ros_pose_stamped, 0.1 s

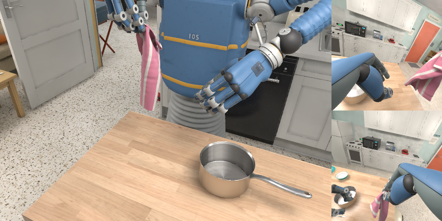R 650 -4 454, 3 34 -94, 99 -11 -1, 0, tips 26 63 198, 36 84 201, 7 79 199, -22 81 194. L 631 229 250, 6 -74 -67, -100 -7 -1, 41, tips 26 -41 198, 37 -109 199, 7 -109 199, -22 -109 193. Camera 1427 462 737, -74 -36 -57, -43 90 1
right_pose: {position: {x: 0.6502, y: -0.0039, z: 0.4544}, orientation: {x: -0.733, y: -0.657, z: -0.129, w: 0.119}}
right_gripper: {position: 0.0000}
right_thumb: {thumb_x: 0.0259, thumb_y: 0.0634, thumb_z: 0.1982}
right_index: {index_x: 0.0359, index_y: 0.0842, index_z: 0.2010}
right_middle: {middle_x: 0.0073, middle_y: 0.0786, middle_z: 0.1985}
right_ring: {ring_x: -0.0222, ring_y: 0.0810, ring_z: 0.1936}
left_pose: {position: {x: 0.6307, y: 0.2291, z: 0.2495}, orientation: {x: 0.665, y: -0.627, z: 0.301, w: 0.272}}
left_gripper: {position: 0.0414}
left_thumb: {thumb_x: 0.0262, thumb_y: -0.0414, thumb_z: 0.1979}
left_index: {index_x: 0.0368, index_y: -0.1086, index_z: 0.1994}
left_middle: {middle_x: 0.0071, middle_y: -0.1087, middle_z: 0.1993}
left_ring: {ring_x: -0.0223, ring_y: -0.1093, ring_z: 0.1935}

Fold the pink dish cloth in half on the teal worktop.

right_pose: {position: {x: 0.6681, y: -0.0063, z: 0.4566}, orientation: {x: -0.800, y: -0.575, z: -0.138, w: 0.100}}
right_thumb: {thumb_x: 0.0303, thumb_y: 0.0967, thumb_z: 0.1848}
right_index: {index_x: 0.0353, index_y: 0.0616, index_z: 0.1920}
right_middle: {middle_x: 0.0080, middle_y: 0.0712, middle_z: 0.1949}
right_ring: {ring_x: -0.0222, ring_y: 0.0809, ring_z: 0.1937}
left_pose: {position: {x: 0.6281, y: 0.2121, z: 0.2445}, orientation: {x: 0.681, y: -0.573, z: 0.365, w: 0.273}}
left_gripper: {position: 0.0418}
left_thumb: {thumb_x: 0.0264, thumb_y: -0.0409, thumb_z: 0.1979}
left_index: {index_x: 0.0368, index_y: -0.1089, index_z: 0.1994}
left_middle: {middle_x: 0.0071, middle_y: -0.1090, middle_z: 0.1992}
left_ring: {ring_x: -0.0223, ring_y: -0.1096, ring_z: 0.1934}
